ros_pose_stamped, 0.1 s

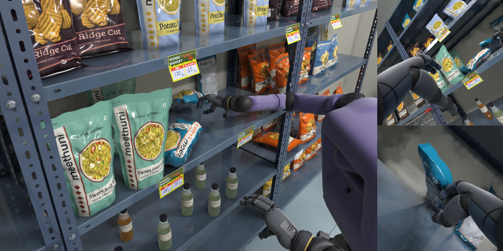R 669 -465 975, 56 -39 -74, 61 -40 68, 20, tips 16 23 105, 26 58 107, 7 58 107. L 565 219 974, 63 -56 -53, -42 33 -85, 83, tips 17 11 104, 26 -92 107, 7 -92 107. Camera 732 795 1547, 0 -89 -46, -100 0 -1
right_pose: {position: {x: 0.6693, y: -0.4649, z: 0.9750}, orientation: {x: 0.821, y: 0.439, z: 0.165, w: 0.324}}
right_gripper: {position: 0.0198}
right_thumb: {thumb_x: 0.0164, thumb_y: 0.0229, thumb_z: 0.1053}
right_index: {index_x: 0.0263, index_y: 0.0583, index_z: 0.1070}
right_middle: {middle_x: 0.0072, middle_y: 0.0583, middle_z: 0.1070}
left_pose: {position: {x: 0.5652, y: 0.2186, z: 0.9739}, orientation: {x: -0.371, y: 0.793, z: -0.444, w: 0.193}}
left_gripper: {position: 0.0826}
left_thumb: {thumb_x: 0.0168, thumb_y: 0.0108, thumb_z: 0.1042}
left_index: {index_x: 0.0263, index_y: -0.0918, index_z: 0.1066}
left_middle: {middle_x: 0.0072, middle_y: -0.0918, middle_z: 0.1066}

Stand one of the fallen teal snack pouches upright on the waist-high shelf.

right_pose: {position: {x: 0.6570, y: -0.4546, z: 0.9678}, orientation: {x: 0.825, y: 0.436, z: 0.165, w: 0.319}}
right_gripper: {position: 0.0205}
right_thumb: {thumb_x: 0.0164, thumb_y: 0.0228, thumb_z: 0.1053}
right_index: {index_x: 0.0263, index_y: 0.0584, index_z: 0.1064}
right_middle: {middle_x: 0.0072, middle_y: 0.0583, middle_z: 0.1067}
left_pose: {position: {x: 0.5653, y: 0.2184, z: 0.9738}, orientation: {x: -0.371, y: 0.793, z: -0.444, w: 0.193}}
